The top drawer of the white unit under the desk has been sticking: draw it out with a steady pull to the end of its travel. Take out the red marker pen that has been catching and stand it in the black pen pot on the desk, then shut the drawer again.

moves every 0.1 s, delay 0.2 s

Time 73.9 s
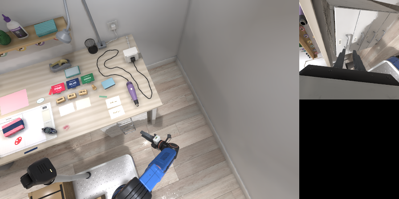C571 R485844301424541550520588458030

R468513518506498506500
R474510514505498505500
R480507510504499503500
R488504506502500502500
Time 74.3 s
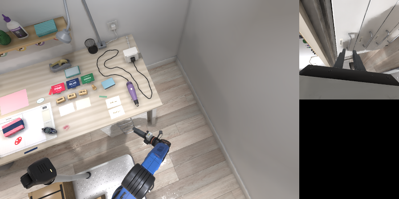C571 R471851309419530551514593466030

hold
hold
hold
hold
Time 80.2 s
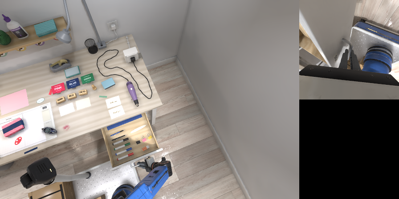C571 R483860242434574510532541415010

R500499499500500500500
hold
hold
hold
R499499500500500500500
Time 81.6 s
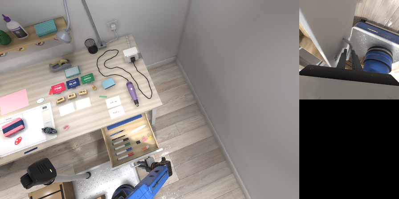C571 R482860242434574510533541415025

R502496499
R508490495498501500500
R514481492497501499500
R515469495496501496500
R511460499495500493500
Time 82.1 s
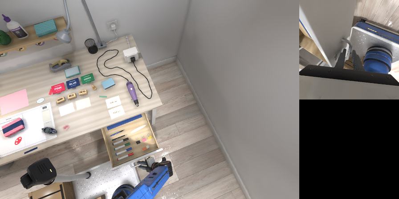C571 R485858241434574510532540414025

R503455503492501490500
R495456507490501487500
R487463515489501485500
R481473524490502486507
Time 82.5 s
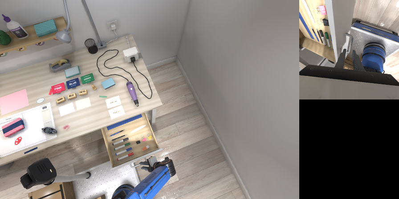C571 R489841241444582503535527410025

R476485530491502488500
R474493534492502489500
R474505535493502490500
R475516534493501491500
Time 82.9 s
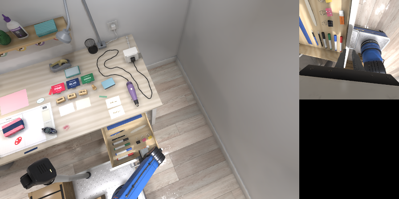C571 R481832252462592490536505407032

R482528525495501493500
R489538514498501497500
R496539504500501499500
R499533500
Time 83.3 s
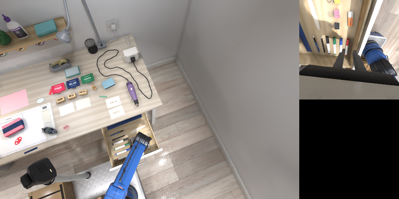C571 R473840264474595481535491407032

R500525499
R500518500
R500510499
hold
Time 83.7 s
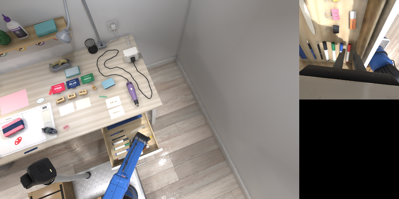C571 R472854264474595481534491406032

hold
R497507498
R495515496
R494519495500499500500
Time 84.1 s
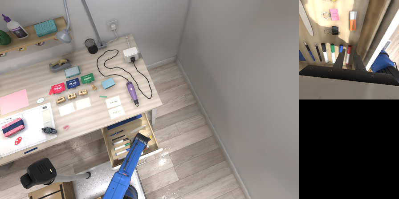C571 R472856264474595482534491406032

R494518495
R495516496
R496513496
R497509497
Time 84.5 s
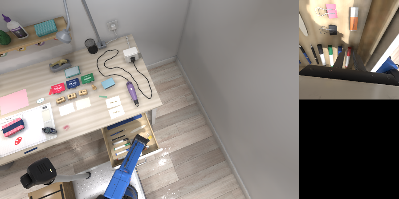C571 R470865262474595481535491407032

R498505498
R499502499
R499501499500500500479
hold
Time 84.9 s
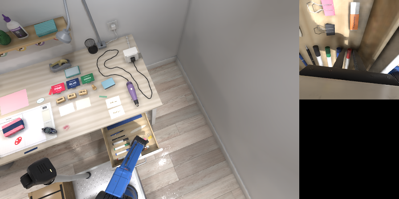C571 R469868261474595482535492407032

hold
hold
hold
hold
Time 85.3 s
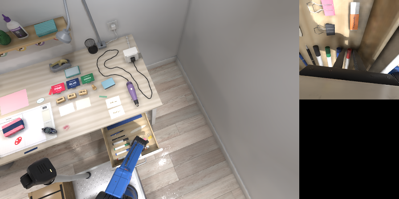C571 R469868261474595482535492407017

R499499499
R501493501500500500493
R503484502
R503472504
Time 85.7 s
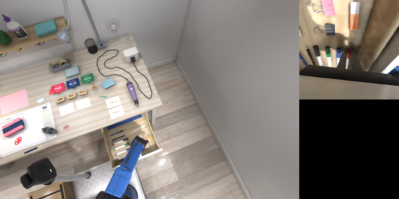C571 R469867261474595482535491407016

R502463505
R501457505
R499454504
R498457503
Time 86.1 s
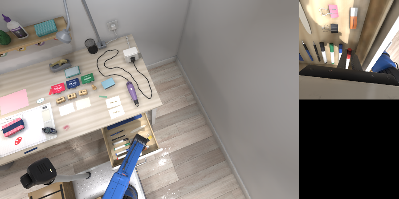C571 R470853263474595482535492407016

R497462503
R498469503
R498476502
R499486501
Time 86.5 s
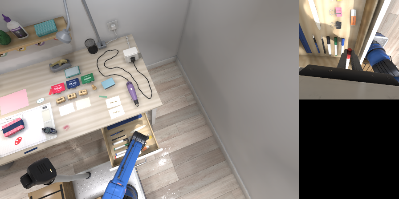C571 R470837265475595482535492407016

hold
hold
hold
hold
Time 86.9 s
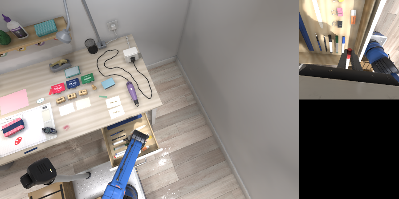C571 R470834265474595482535491407016

hold
R499499500
R498499500
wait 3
R497489507502498498500
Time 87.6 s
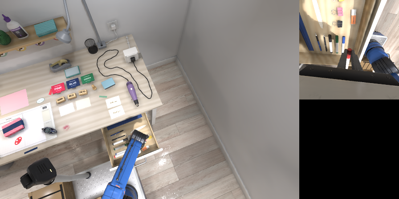C571 R469834265474595482535491407016

R494479515505496496500
R491469522508494494500
R489463527511493493500
R487459530512492492500
R486458532512492492500
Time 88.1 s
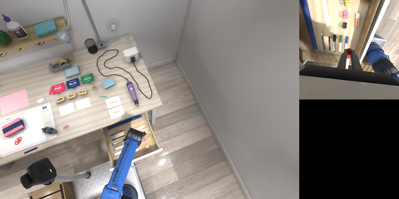C571 R467825273482598488541496409016

R484458534512492492500
R482460535513491492500
R480461536513491492500
R478462537513491492500
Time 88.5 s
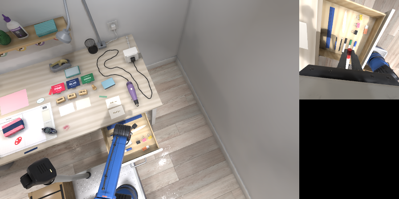C571 R461807287496600504552506415016

R476465538513491492500
R474467538513492492500
R472469539513492492500
R471470539512491492500
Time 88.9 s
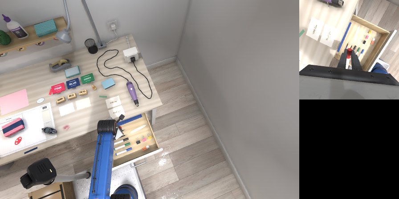C571 R451790306508597525565513425016

R469473540512491492500
R467475540512492492500
R466477540512492492500
R465479540512492492500
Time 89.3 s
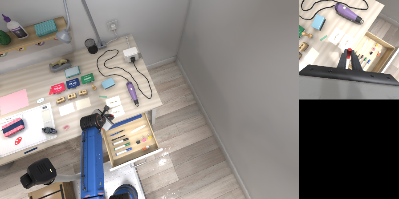C571 R440780321515590540575516435016

R464481540512492493500
R463482540512492493500
R462484539511493493500
R462484539511493493500
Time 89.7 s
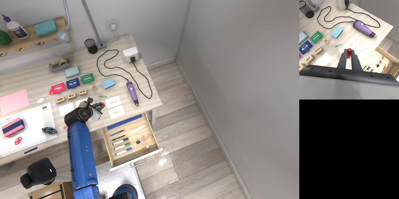C571 R425771339520580556583516447016

R462483539511492493500
R462483539512492493500
R462484539512492492500
R463483539511492492500
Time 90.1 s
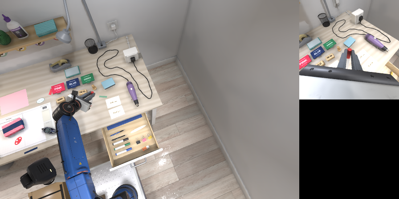C571 R409765356522569569590513459016

R463483540511493493500
R465484541512493493500
R468485544511493493500
R472486547511493494500
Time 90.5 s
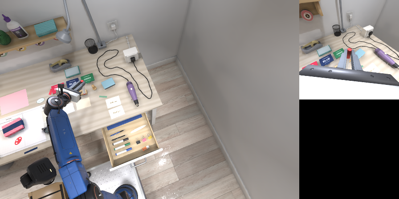C571 R393758374521555581595508470016

R477488549510495495500
R482490551509496495500
R489492553509496496500
R495494554508497497500
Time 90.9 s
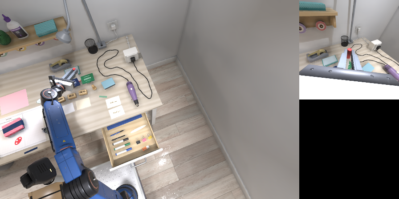C571 R382753395518542589598502479016

R500496554507498498500
R504498554506499498500
R508499552505500499500
R508499548505500499500
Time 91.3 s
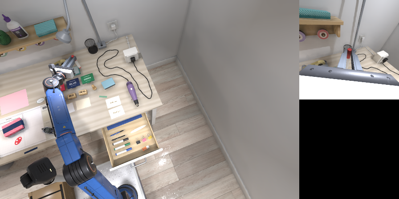C571 R380752419516532593599500483016

R508499541505500499500
R506499534504500500500
R505498526503500500500
R504498519
